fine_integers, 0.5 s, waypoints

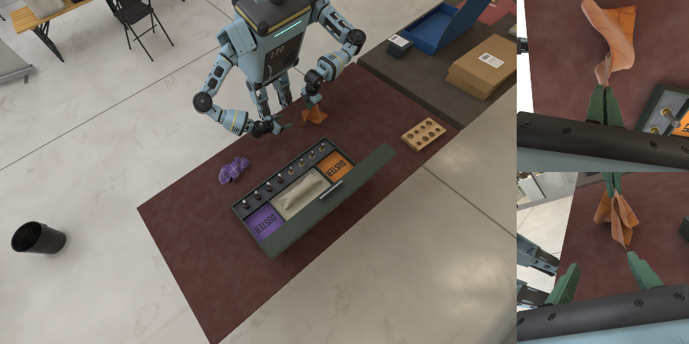R 342 -196 897, 0 91 -42, 100 0 0, 72. L 385 -57 942, 0 0 -100, 100 0 0, 2. Base. Camera 1022 -785 2036, -41 21 -89, 60 79 -9
34163,-19563,89700,-15233,-15172,-9697,7201,38544,-5689,94157,22209,22219,-17,221,0,0,0

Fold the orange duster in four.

37990,-15565,89707,-13765,-13776,-10916,6023,38552,-5691,94131,22213,22224,-20,0,-7,15,1
